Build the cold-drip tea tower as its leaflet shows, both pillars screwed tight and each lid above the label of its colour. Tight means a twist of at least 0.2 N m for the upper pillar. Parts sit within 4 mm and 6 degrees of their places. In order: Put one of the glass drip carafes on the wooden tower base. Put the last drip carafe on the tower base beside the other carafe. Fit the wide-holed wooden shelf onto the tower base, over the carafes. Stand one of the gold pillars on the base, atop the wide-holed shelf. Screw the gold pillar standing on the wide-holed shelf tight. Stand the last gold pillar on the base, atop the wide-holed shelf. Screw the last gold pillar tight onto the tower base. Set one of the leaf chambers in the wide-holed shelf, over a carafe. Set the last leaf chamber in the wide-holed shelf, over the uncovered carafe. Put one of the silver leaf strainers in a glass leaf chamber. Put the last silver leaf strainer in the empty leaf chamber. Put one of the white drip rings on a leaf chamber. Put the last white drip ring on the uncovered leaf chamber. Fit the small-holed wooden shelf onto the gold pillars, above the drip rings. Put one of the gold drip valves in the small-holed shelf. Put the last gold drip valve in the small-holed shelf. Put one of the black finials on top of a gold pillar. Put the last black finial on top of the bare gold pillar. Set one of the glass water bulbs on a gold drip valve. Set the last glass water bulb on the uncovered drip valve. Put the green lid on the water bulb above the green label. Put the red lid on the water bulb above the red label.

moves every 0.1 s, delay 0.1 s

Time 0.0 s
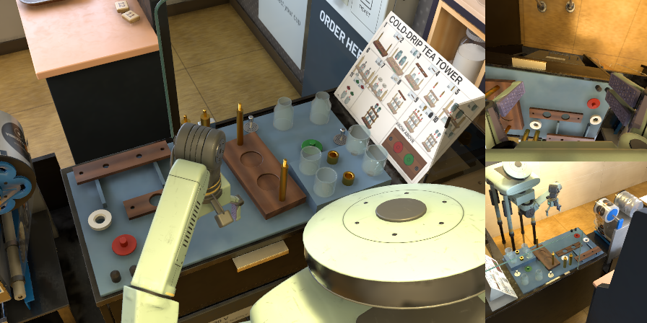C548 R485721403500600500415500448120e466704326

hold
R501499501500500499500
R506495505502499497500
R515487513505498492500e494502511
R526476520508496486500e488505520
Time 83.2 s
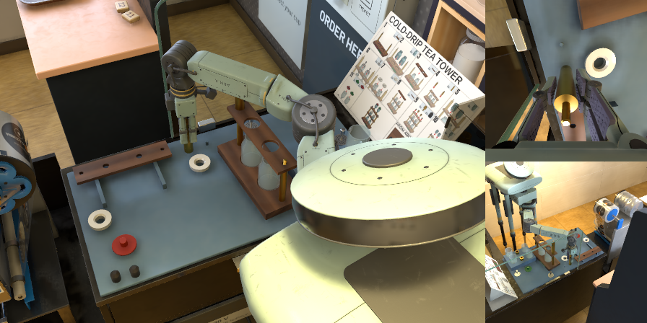C548 R466758511499600500523500403027e541702462

hold
hold
R500496500500500500491
R500489500
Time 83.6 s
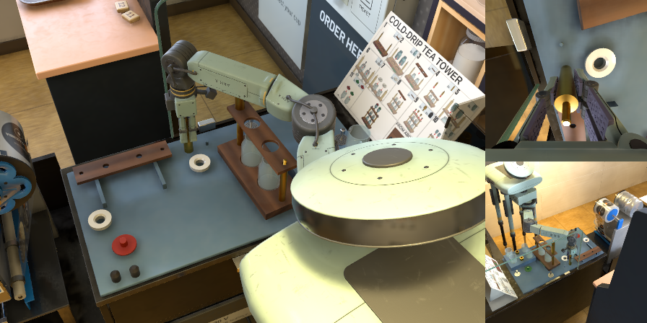C548 R466758511499600500523500403024e541702462

R502479498501498500500
R507471494501494500500
R513467490500486500500
R518468487499476500500
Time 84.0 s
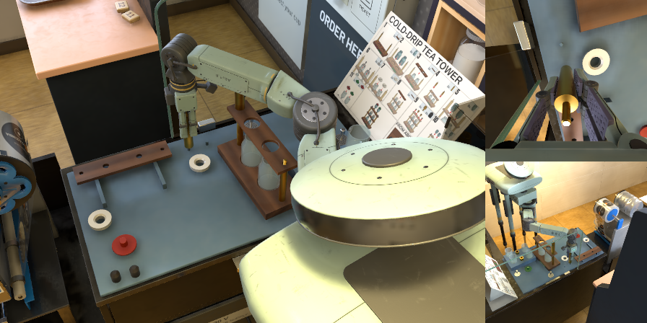C548 R467751510499600501527501404024e542699461

R519473485500469500500
R519477486500466500500
R518479486500465499500
R518480486499465499500
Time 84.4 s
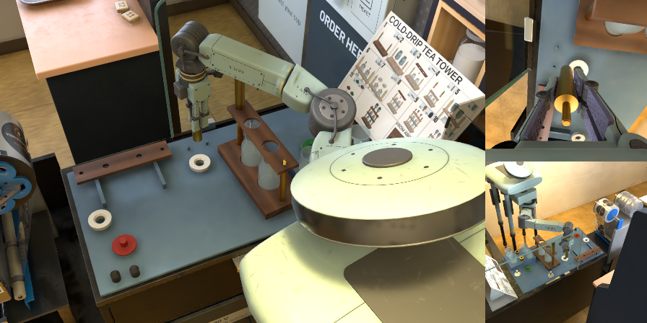C548 R474739504499600501562501422024e551694458

R518480486499465499500e516500497
R518480486499465500500
R517481486500465500500
R518481486500465500500
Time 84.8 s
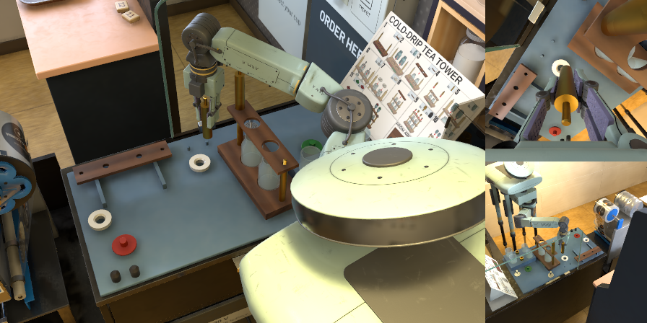C548 R481731498499600500592501461024e558693456

R518480486500465499500
R517480487499466499500
R517481487499465499500
R518482486499465500500
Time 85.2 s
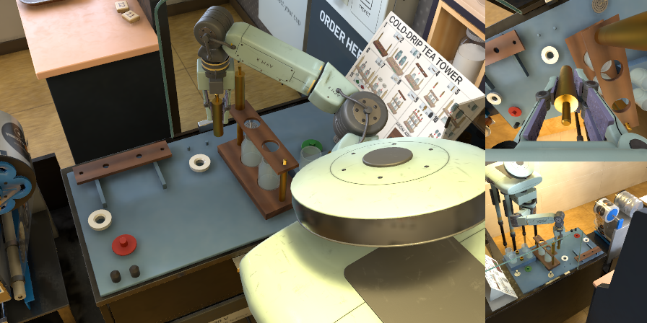C548 R489723492500600500599500511024e564692454

R519482485500465500500
R520482485500466500500e516493490
R520483485500465499500e515492489
R521484484500465499500e516490487
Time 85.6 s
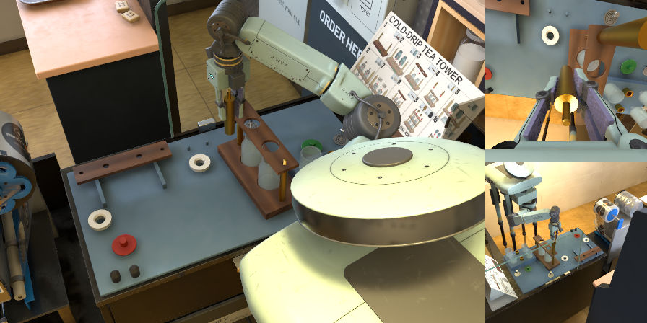C548 R496716486500600500582500557024e570692451

R521487484499465499500e518492486
R521488484499465500500e518496488
R522490483499465500500e519499488
R522491482500465500500e520497486
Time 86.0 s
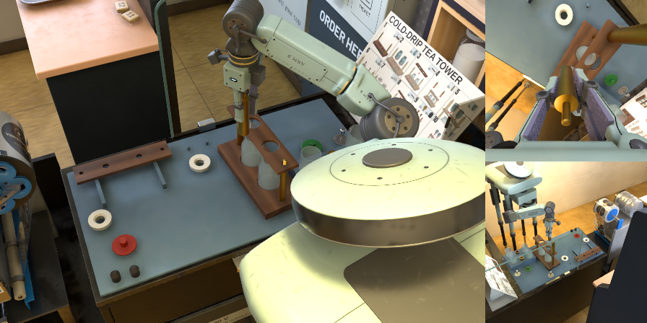C548 R505710479500600500545500589024e578689446

R523493482500465499500e521495483
R523495482500465499500e522496482
R524498481500466499500e523499482
R526500480499466500500e525501480
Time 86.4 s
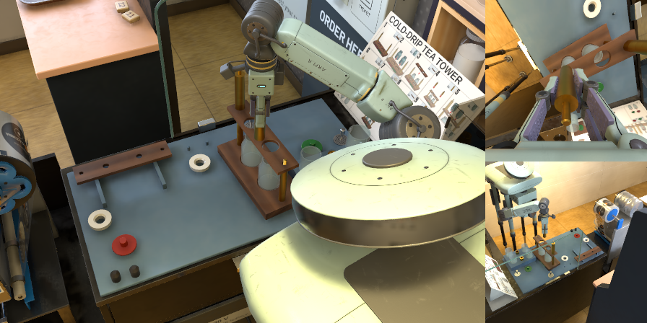C548 R514707472501600501496499600024e587688439

R528502479499471500500e526504478
R527505479499480500500e525507479
R522509483500488499500e521506481
R512512491e514502486
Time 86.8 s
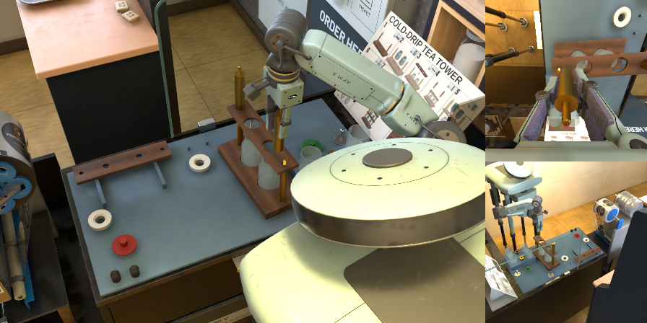C548 R525708463500600501457499590024e597690430

R503510498499499500500e506499493
hold
R500501500500500500500
hold
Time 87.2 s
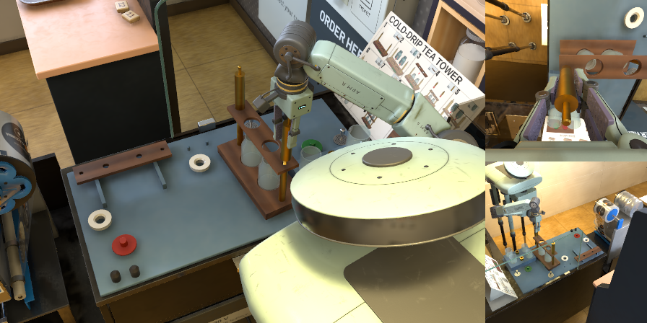C548 R528712461501600500453500588024e601690426

hold
R500500501
R500502501
R500505501
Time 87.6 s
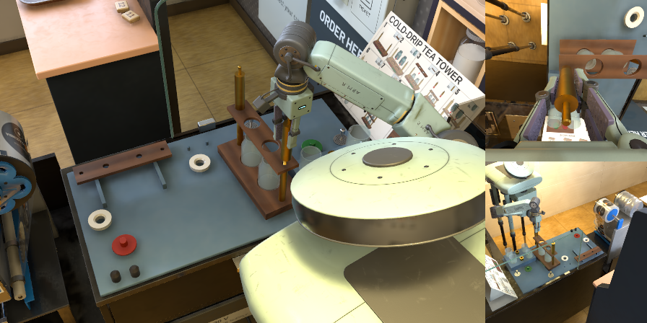C548 R528712461501600501453500588024e601690426

R500506500
R500505500
R500505500
R500505500
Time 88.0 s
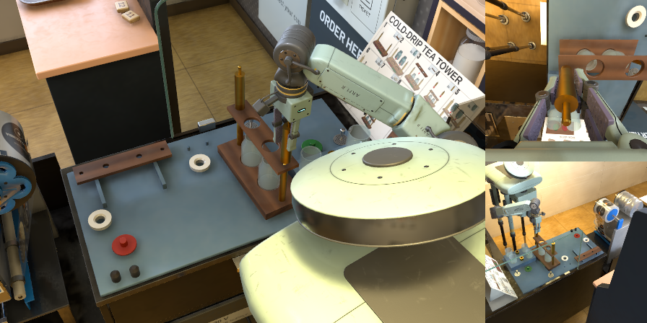C548 R528715461501600501453500588024e602691426

R500506500
R500504500
hold
hold
R501503500500523500500e501498496
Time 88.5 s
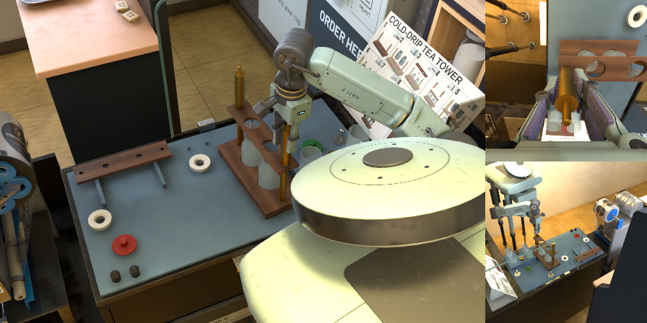C548 R528716461501600500453500588024e602692426

R501503500500546500500e501496495
R501503500500558500500e500497497
R501503500500560500500e500502501
R501503500500559500500e500502501
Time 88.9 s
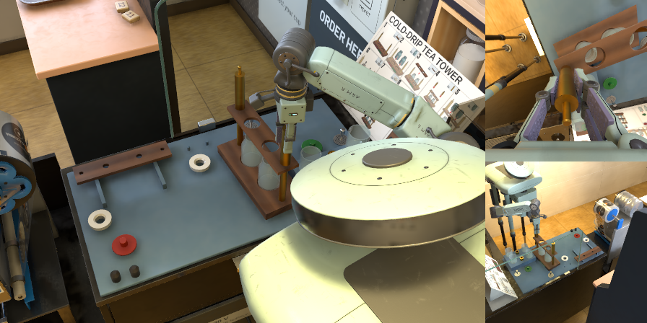C548 R528716461501600500502500600024e602691425

R501503500499559500500e501500499
R501503500499560500500e501501500
R501503500499559500500e501503501
R501503500499558500500e501502500
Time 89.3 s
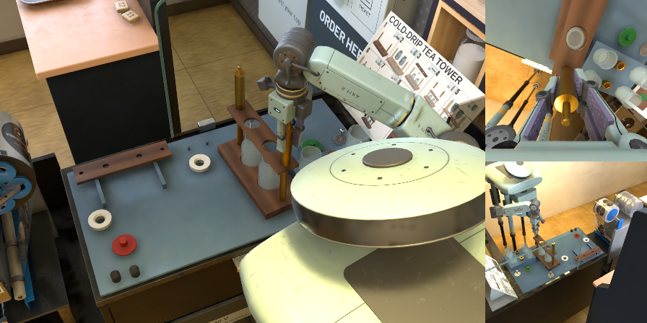C548 R528716461500600499576500565024e602691425

R500503499499560500500e502500498
R500503499499560500500e502500497
R500503499499560500500e502503500
R500503499499559500500e502503500
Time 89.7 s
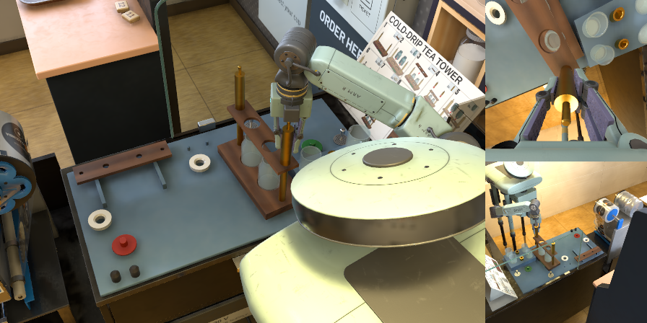C548 R528716461500600499599500487024e602691425

R500503499499559500500e502501498
R500503499499559501500e502499496
R500503499499559501500e502502499
R500503500499558500500e501503501
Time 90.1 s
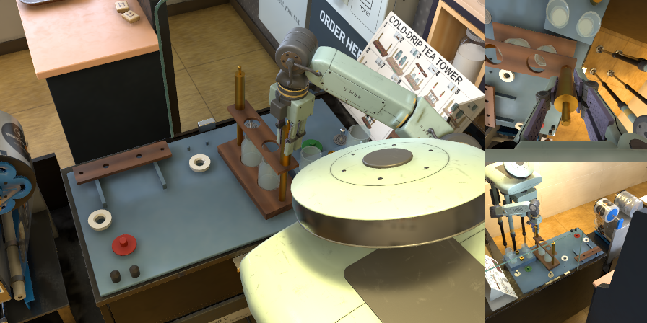C548 R528716461499600500556500417024e603691424

R500503500499555500500e501503501
R500503500499535500500e501502500
R499502500499515500500
hold
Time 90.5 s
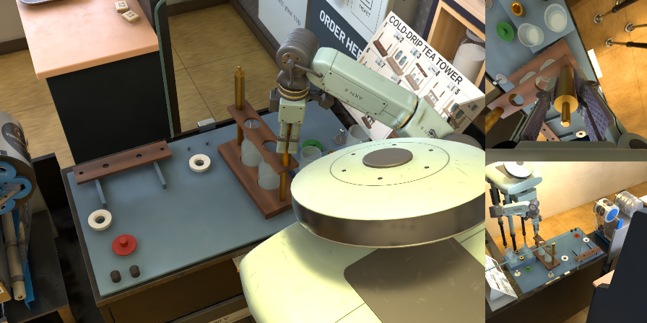C548 R528717461499600500490500401024e603691424

hold
R500500500500500500500
hold
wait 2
R500500500500500500515
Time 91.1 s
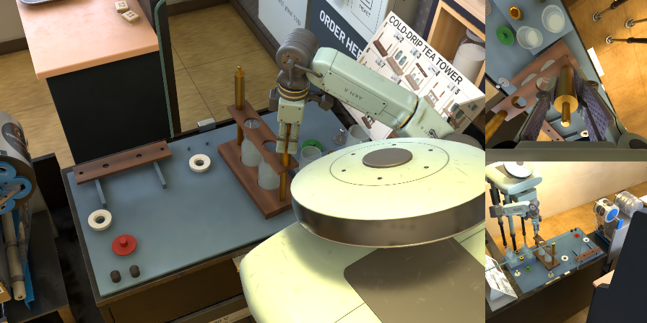C548 R528717461499600501486500401024e603691424

R500500500500500500510
hold
hold
R500500500500498500500
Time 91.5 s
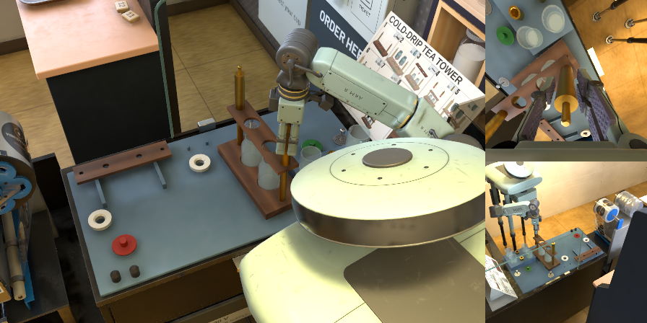C548 R528716461499600501486500401034e603691424

R500501500500480500500e500504503
R499503500500457500500e500504503
R499503500500442500500e499504504
R500501500500437500500e499503504
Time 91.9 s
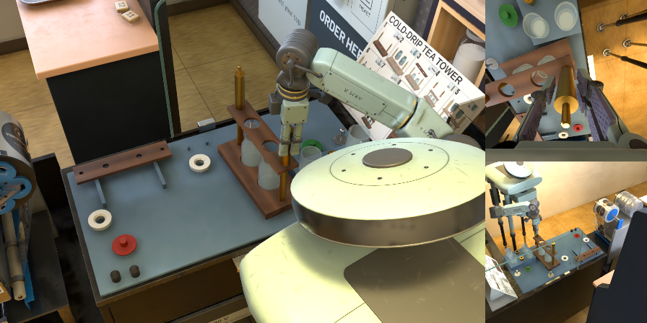C548 R528717461498600500526500403034e603692424

R500500500500438500500e499502503
R500500500500438500500e499499501
R500500499500439499500e499498500
R500500500501437500500e499497499
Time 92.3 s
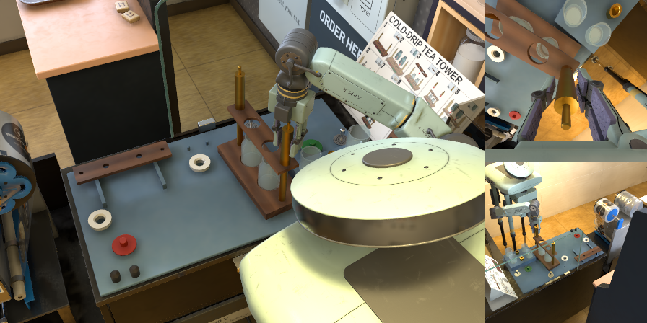C548 R528717461499600498591500459034e603693426

R500500500501437500500e500499499
R501500500500439500500e500500500
R500500500500439500500e499501502
R500500500500438500500e499498499
